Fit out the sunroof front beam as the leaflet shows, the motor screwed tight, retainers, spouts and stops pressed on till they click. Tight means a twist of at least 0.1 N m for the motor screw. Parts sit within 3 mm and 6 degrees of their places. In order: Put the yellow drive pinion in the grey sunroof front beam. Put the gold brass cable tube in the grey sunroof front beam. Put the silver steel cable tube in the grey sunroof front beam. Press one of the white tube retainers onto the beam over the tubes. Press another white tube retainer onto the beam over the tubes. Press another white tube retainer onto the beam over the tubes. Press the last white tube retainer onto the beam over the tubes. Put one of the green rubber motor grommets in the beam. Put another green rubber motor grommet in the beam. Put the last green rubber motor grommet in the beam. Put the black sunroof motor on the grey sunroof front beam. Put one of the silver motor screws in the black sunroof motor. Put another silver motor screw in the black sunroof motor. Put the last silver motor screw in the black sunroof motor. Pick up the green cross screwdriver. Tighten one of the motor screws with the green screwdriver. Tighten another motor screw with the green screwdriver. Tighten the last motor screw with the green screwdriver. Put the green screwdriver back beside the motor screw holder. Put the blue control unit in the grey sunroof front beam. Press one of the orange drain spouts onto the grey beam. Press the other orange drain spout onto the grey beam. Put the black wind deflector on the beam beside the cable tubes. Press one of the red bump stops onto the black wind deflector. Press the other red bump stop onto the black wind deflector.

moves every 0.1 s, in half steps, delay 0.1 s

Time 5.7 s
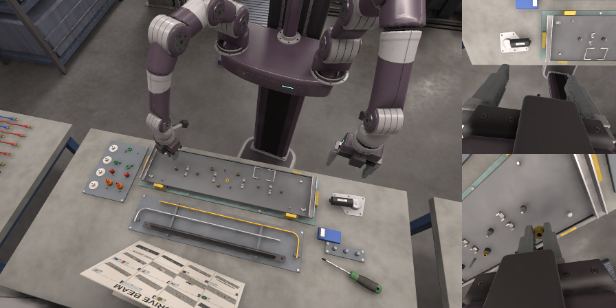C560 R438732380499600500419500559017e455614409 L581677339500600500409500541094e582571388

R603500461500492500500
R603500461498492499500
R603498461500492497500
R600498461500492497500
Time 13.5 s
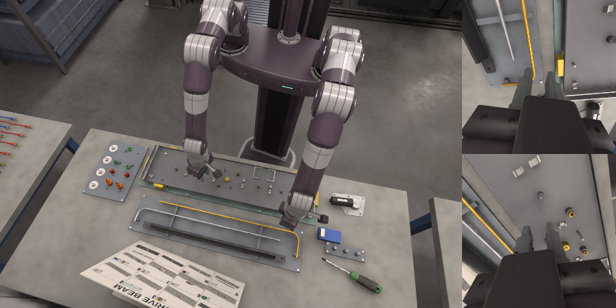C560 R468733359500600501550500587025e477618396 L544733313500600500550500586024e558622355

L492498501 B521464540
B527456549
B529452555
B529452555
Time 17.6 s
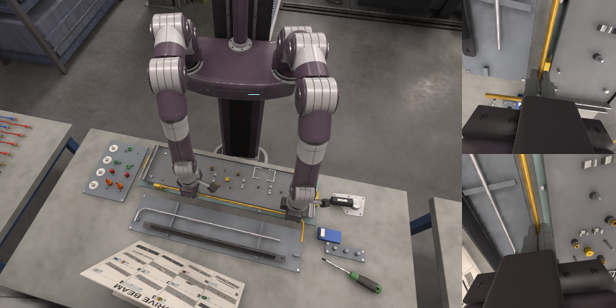C560 R461735344500600499523501597007e458615372 L547735323501600499523501597007e547618356

R526500604 L524500604
R522502593 L519500593
R518506575 L516502578
R511516549e514514511 L508514549e510496503
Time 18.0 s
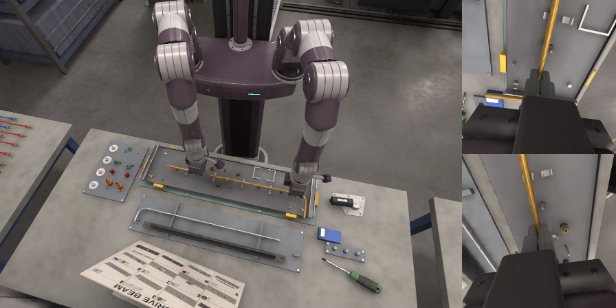C560 R466735365500600499523501597007e463609377 L552735343501600499523501597007e551611361

R505524524 L502522524
R502518507 L498516509
hold
R500500503500500500500
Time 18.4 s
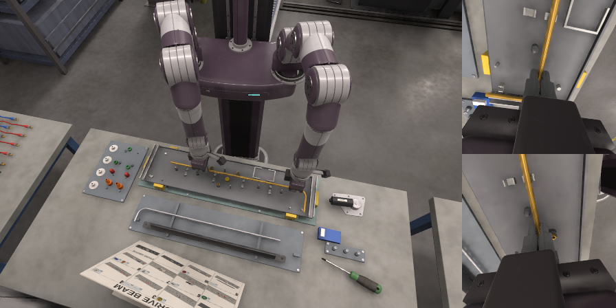C560 R467739369500600500523500597007e465612379 L554739347501600500523500597007e552613361

hold
hold
R502504501 L498502503
R502510501 L499508502
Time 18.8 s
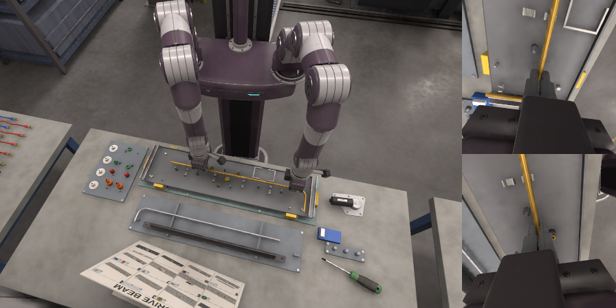C560 R467739369500600500524500597007e465612379 L554738348500600500523500597007e552613361

R502512501 L500510503
R500510503 L499510504
R499510504 L499510504
R499510502 L499508504
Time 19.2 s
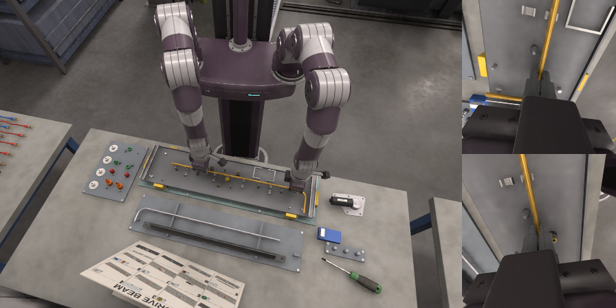C560 R468741369500600500524500597007e465615378 L554741348500600500523500597007e553615360

R499510502 L499508502
R499510504 L498510503
R499510504 L498510503
R499510502 L500508503
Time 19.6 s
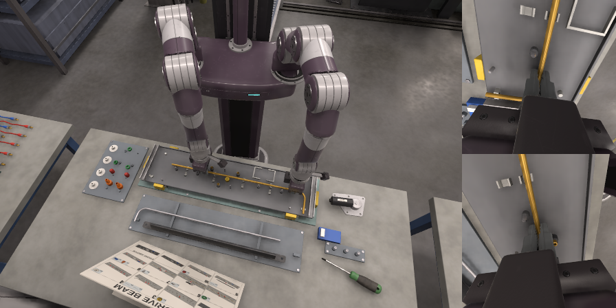C560 R467744369500600500524500597007e466617377 L554744347500600500523500597007e553618359

hold
L500502503
hold
hold
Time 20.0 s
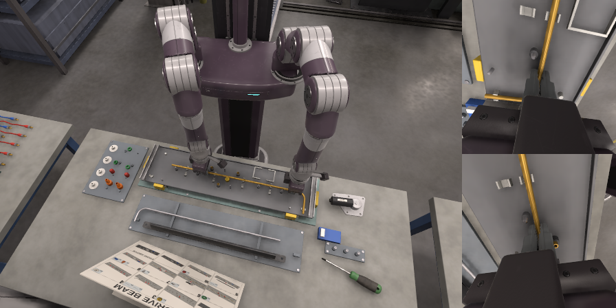C560 R467745369500600500523500597007e466618377 L554744347500600500523500597007e553619359

R500500503 L499498504
R499498504500500500510 L499498504500500500510
R499498504500500500509 L498496503500500500509
hold
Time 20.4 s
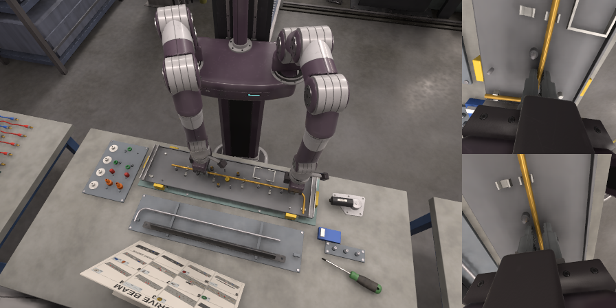C560 R467745369500600500524500597017e466618377 L554744348500600500523500597017e553619359

hold
R499494502 L500494503
R500474500 L502474501
R498452499500496500508 L500454500500498500508
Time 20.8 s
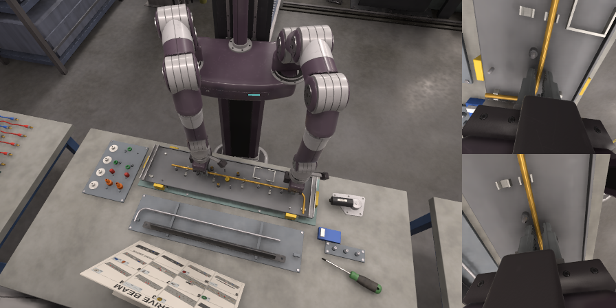C560 R467744369500600500523500597016e466618377 L554743348500600500523500597016e553618359

R491448495500482500500 L489448494500482500500
R477454487500462500500 L478452486500462500500
R463474476503438500500 L464472475501438498500
R453492466503420500500 L453492466501420498500
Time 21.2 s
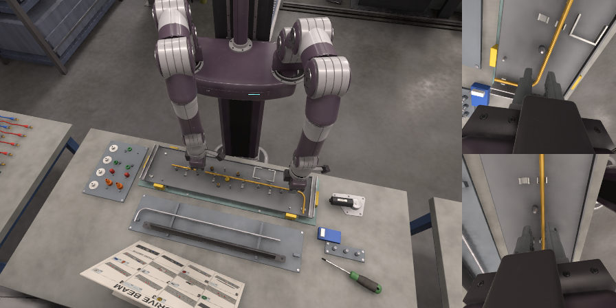C560 R464733367500600500502500600024e463608380 L551733345500600499502501600024e551609362

R451500462500412500500 L447500464500412500500
R450500464500410500500 L448498463500410500500
R450498467500410500500 L450498467500410500500
R450498467500412500500 L450498467499410502500
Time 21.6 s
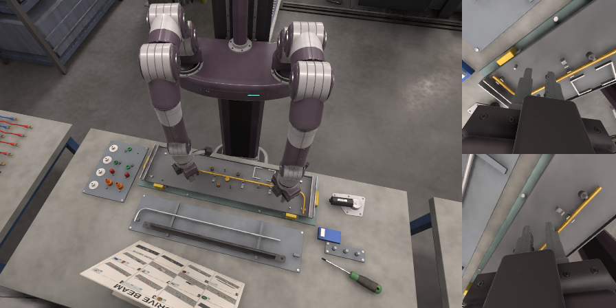C560 R453733358500600501440499580024e454608377 L539733337501600501439500580024e542610361

R450498467499412502500 L452498468499412502500
R450498464499412502500 L450498467498412499500
R452498463500412500500 L450500464498412499500
R451498465500410500500 L450500464499412502500
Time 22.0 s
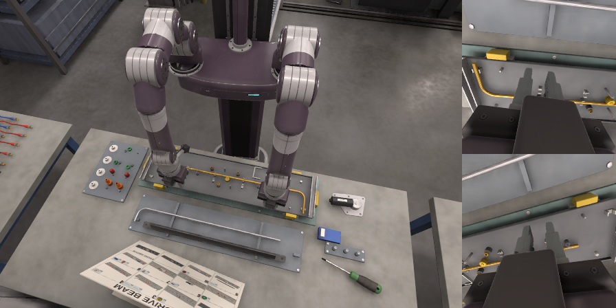C560 R442733350500600500403500524024e446610375 L528733329501600500403501523024e535613360

R451498465500412500500 L451498465499412502500
R451498465499412502500 L450498467497410500500
R451500465497412500500 L450498467497412500500
R451498465500410500500 L451498465499412502500
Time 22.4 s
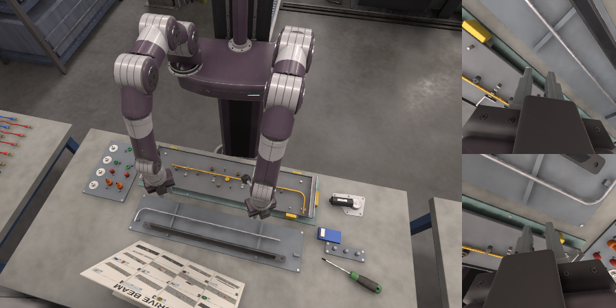C560 R431733341500600500410500457024e439613373 L517733320500600500410501456024e528618359

R453498466500412500500 L453500466500412500500
R454502467499416502500 L453502466498414499500
R459512471499426502500 L459512471497426500500
R468522476499440502500 L467522477499442502500
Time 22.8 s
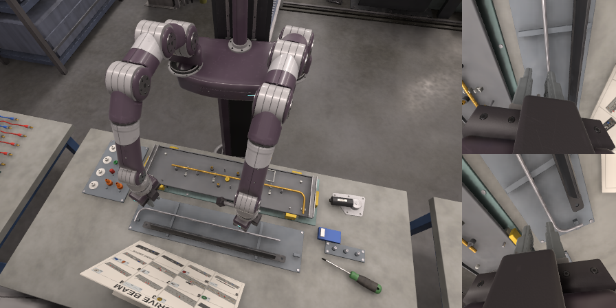C560 R421734333500600500455500411024e433618372 L506733312501600501455501411024e522625358

R483528487499464502500 L483528487499464502500
R495526496497484500500 L495528496497484500500
R502514501 L502516501
L503504502
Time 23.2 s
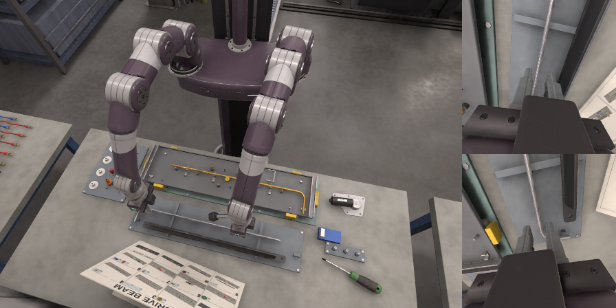C560 R417740331500600500477500403024e430626371 L502740310501600501477501403024e520634357

hold
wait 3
R503498502 L503498502
hold
R503498502
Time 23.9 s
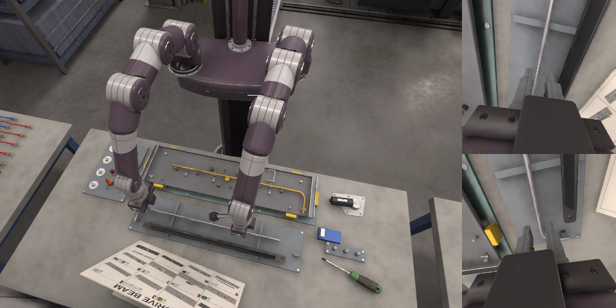C560 R417740331500600499477499403024e430626371 L502740310500600500477500403024e520635357

hold
hold
R502514501 L500514503
R499530502 L499530504
R499536502 L499536504
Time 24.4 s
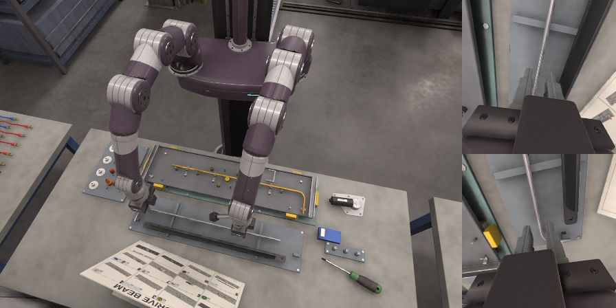C560 R417743331500600499477499403024e430628370 L502742310500600500477500403024e520636357

R500532500 L500532503
R502526501 L500526503
R502520504 L502520501
R502510504 L503510502
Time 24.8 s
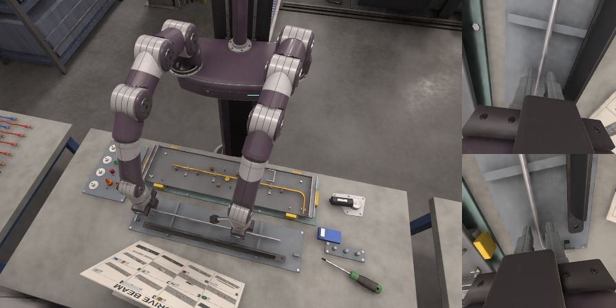C560 R417750330500600500477500403024e429635369 L502749310500600500477500403024e519643357

hold
R502498501 L500498503
R502498501502500501476 L500498503499500502476
hold
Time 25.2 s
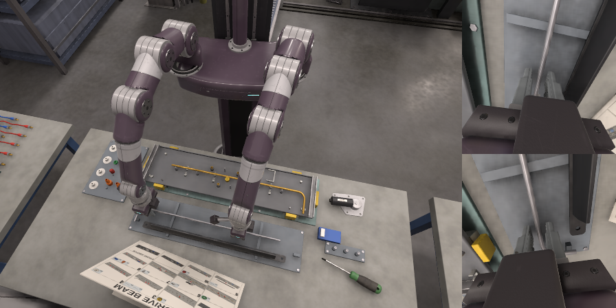C560 R417751330500600499477499403024e429636369 L502750310500600500477500403018e520645357

hold
R502496501 L502498501
hold
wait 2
R502472501 L502474501
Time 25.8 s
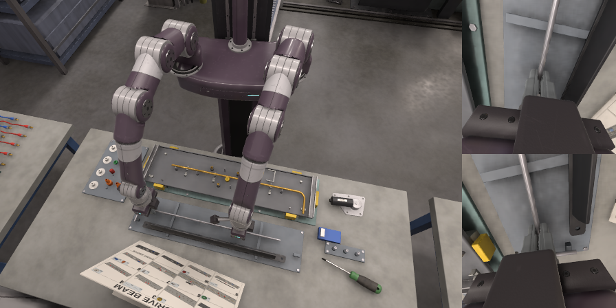C560 R417751330500600500477500403007e430636369 L502750310500600500477500403007e520645357

R502446504 L502446504
R504428518 L505428516
R509428535 L509428535503500500500
R515452562 L515452562
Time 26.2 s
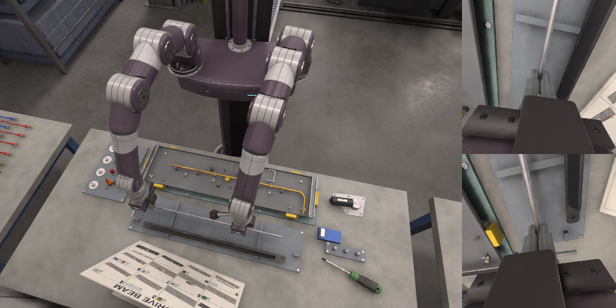C560 R418739332499600499477499403007e430626371 L502739312499600499477499403007e520634357

R523482585 L523480585
R525494592 L524494594
R525498595 L523498595
R527498594501500498500 L522498593
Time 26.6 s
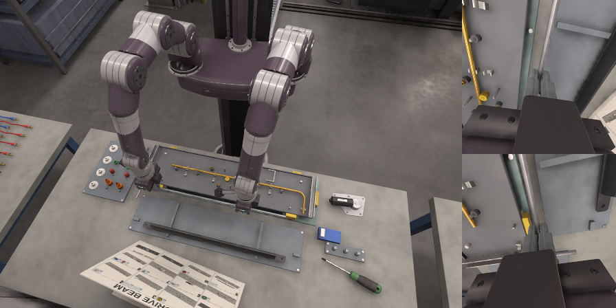C560 R422735350499600499477499403007e431614376 L507735330499600499477499403007e520618362

R525498589 L522498590
R522502577 L519502577
R519508560e503504520 L515508562e492492501
R513516535 L509516537e491506495
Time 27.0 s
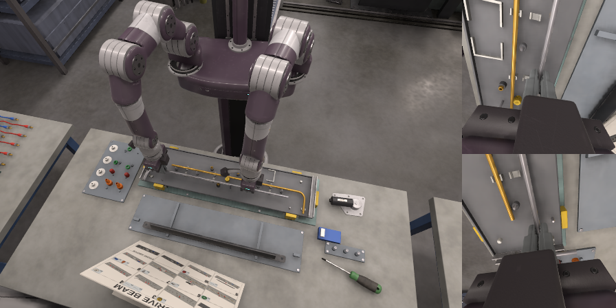C560 R426736368499600499476499403007e431610381 L511735347500600500477500403007e520612366

R506520515 L503522515
R504514505 L501516506
hold
R505500504 L500500503
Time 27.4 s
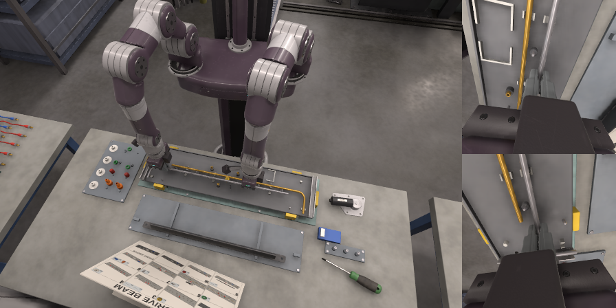C560 R426739371500600500477500403007e431613383 L512739350500600500477500403007e519614366

hold
hold
R503504502 L500504503
R503508502 L502508501
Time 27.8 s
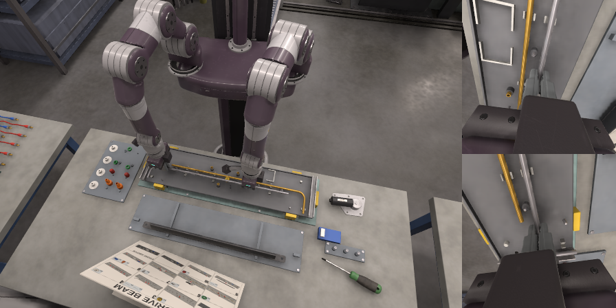C560 R427739371500600500477500403007e431613383 L512739351500600500477500403007e518614366

R503510502 L503510502
R503510502 L503510502
R502510501 L503510502
R502510501 L502510501
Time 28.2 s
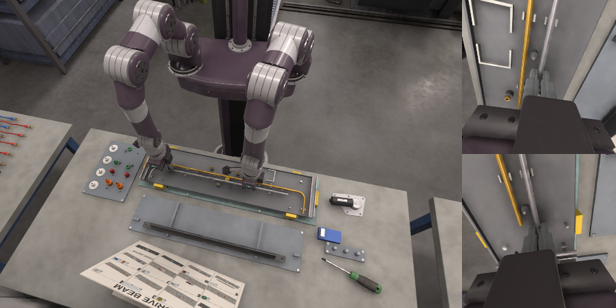C560 R427742371500600500477500403007e431615382 L512741351500600500477500403007e518616365

R502510501 L502510501
R502508501 L503510502
R502508501 L503508502
R502508504 L503508502
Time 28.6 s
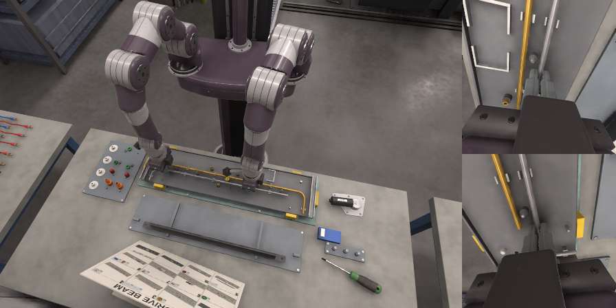C560 R427744371500600500477500403007e431618382 L512744351500600500477500403007e518618364

R500506503 L500506503
hold
hold
R502498501 L502498501
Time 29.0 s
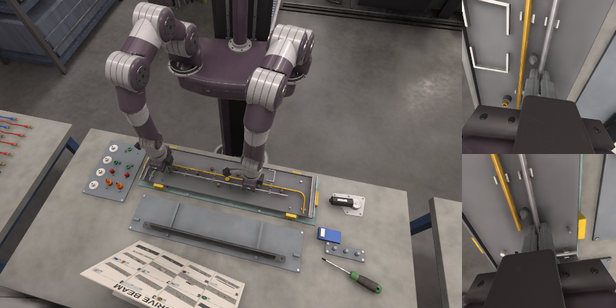C560 R427745371500600500477500403007e430619381 L512744351500600500477500403007e518619364

hold
hold
hold
hold
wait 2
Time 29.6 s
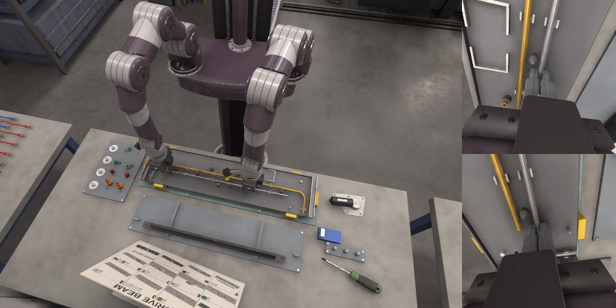C560 R427745371500600500477500403007e430619381 L512744351500600500477500403007e518619364

hold
R502498501500500500510 L502498501500500500510
R502498501500500500509 L502498501500500500509
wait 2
R500496503 L500496503
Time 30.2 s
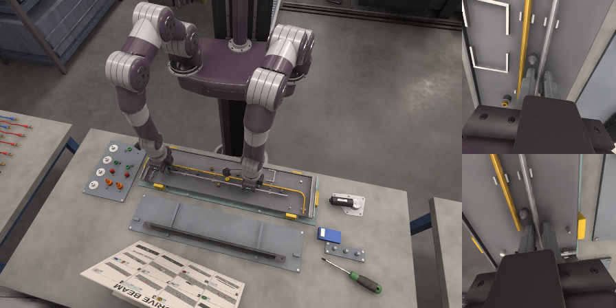C560 R427745371500600500477500403016e430619381 L512744351500600500477500403016e518619364

R500478503 L500478503
R499456502500500500512 L503456502
R487446500500508500500e499454524 L503434502
R470448497500520500500 L506420502499498502500
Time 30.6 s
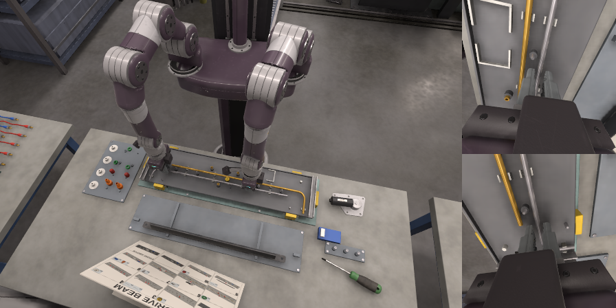C560 R426740371500600500477500403024e430614382 L512740351500600500477500403016e519615365

R438466493500536500500 L530422503500490500500
R410488489500552500500 L560436503501480498500
R398498485500560500500 L585462505501474498500
R397500484502560501500 L601484507500470500500
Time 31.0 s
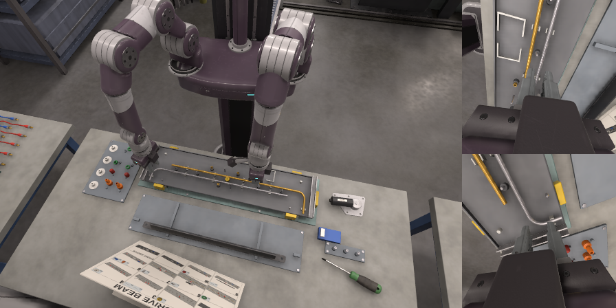C560 R413733369500600499452500412028e423609388 L519723351500600500485500401016e526600370

R397500486502560501500 L611492510500466500500
R397498486500562503500 L613492514501464498500
R396498488500562503500 L609492518501464498500
R396498488500560503500 L608494520501466498500
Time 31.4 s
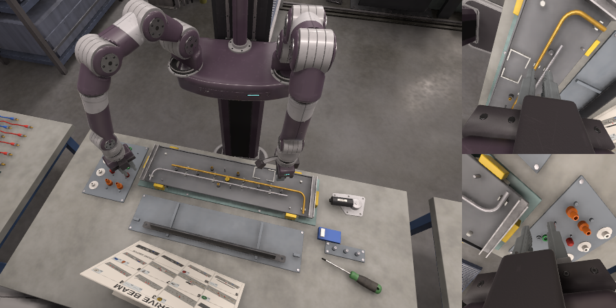C560 R390733365501600500417501444028e410614391 L542721353499600500510500400016e544596370

R395500485500562503500 L609494523501466498500
R394500484500562503500 L608494527501464498500
R395504485500560503500 L607494532500464500500
R401510487500558503500 L608492537498466499500
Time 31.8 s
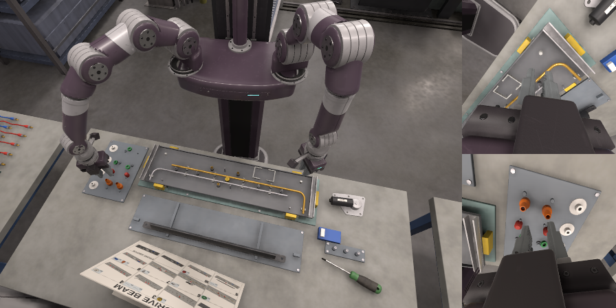C560 R367733362501600500401501487028e400623393 L565719358499600500535500406016e562595373

R426528491500546503500 L604494542500466497500
R451546495499530504500 L600494547501464498500
R474546498498516503500 L601494550501464498500
R490536500 L600494554501464498500
